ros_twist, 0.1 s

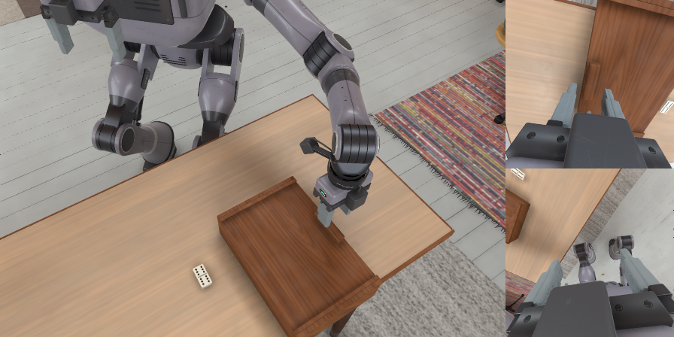R 398 62 934, 0 0 -100, 0 -100 0, 94. L 494 547 692, 1 0 -100, 71 -70 1, 42. Camera 948 487 1407, -59 -14 -80, -22 97 0

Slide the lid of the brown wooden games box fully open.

right_twist: {linear: {x: 0.000, y: 0.000, z: 0.000}, angular: {x: 0.00, y: 0.00, z: 0.00}}
right_gripper: {position: 0.094}
left_twist: {linear: {x: 0.009, y: 0.004, z: -0.116}, angular: {x: 0.00, y: 0.00, z: 0.00}}
left_gripper: {position: 0.042}
